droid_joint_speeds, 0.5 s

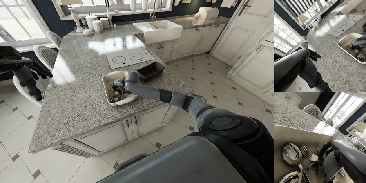R joints 33 42 -47 102 37 -49 21, 619 -73 9, 13 9 -99, 80 59 15, 0, tips 17 35 107, 25 60 109, 6 44 69, -13 41 62. L joints 69 99 -41 143 85 -78 68, 469 199 319, 0 0 -100, -100 0 0, 96, tips 17 13 122, 29 -106 123, 6 -107 125, -18 -107 121. Torso joints 655. Camera 122 -29 556, 60 -25 -76, -38 -92 0

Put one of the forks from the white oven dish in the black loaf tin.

[0.01, 0.00, 0.00, -0.01, 0.02, 0.00, -0.01, 0.97, 0.000, -0.002, 0.000, 0.000, 0.002, 0.000, 0.000, 0.000, 0.005, 0.000, -0.002, 0.004, 0.00, 0.00, 0.00, 0.00, 0.00, 0.00, 0.00, 0.00, 0.000, 0.000, 0.000, 0.000, 0.000, 0.000, 0.000, 0.000, 0.000, 0.000, 0.000, 0.000, 0.000]
